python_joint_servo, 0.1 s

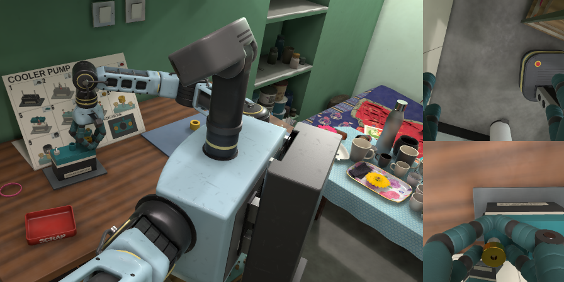R joints 82 36 -76 81 -98 98 161, 548 -189 114, 0 -1 -100, 46 89 -1, 0, tips 18 -5 130, 19 6 130, -19 19 131, -19 -18 131. L joints 30 119 -26 111 -64 88 -83, 338 472 221, 0 0 -100, 0 -100 0, 112, tips 19 66 131, 19 -66 131, -19 -66 131, -19 66 131. Torso joints 634. Base. Camera -160 576 811, 32 -78 -55, -89 -44 11
right.servo_j([1.430, 0.627, -1.322, 1.407, -1.718, 1.717, 2.802])
right.gripper.move(0.000)
right.move_thumb(0.018, -0.005, 0.130)
right.move_index(0.019, 0.006, 0.130)
right.move_middle(-0.019, 0.019, 0.131)
right.move_ring(-0.019, -0.018, 0.131)
left.servo_j([0.529, 2.083, -0.456, 1.943, -1.115, 1.529, -1.456])
left.gripper.move(0.112)
left.move_thumb(0.019, 0.066, 0.131)
left.move_index(0.019, -0.066, 0.131)
left.move_middle(-0.019, -0.066, 0.131)
left.move_ring(-0.019, 0.066, 0.131)
torso.move(0.634)
base.move(0.000, 0.000, 0.000)

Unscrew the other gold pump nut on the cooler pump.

right.servo_j([1.432, 0.641, -1.329, 1.416, -1.713, 1.713, 2.572])
right.move_thumb(0.018, 0.003, 0.126)
right.move_index(0.019, -0.008, 0.123)
right.move_middle(-0.019, 0.003, 0.125)
right.move_ring(-0.019, -0.002, 0.125)
left.servo_j([0.530, 2.084, -0.457, 1.943, -1.115, 1.529, -1.456])
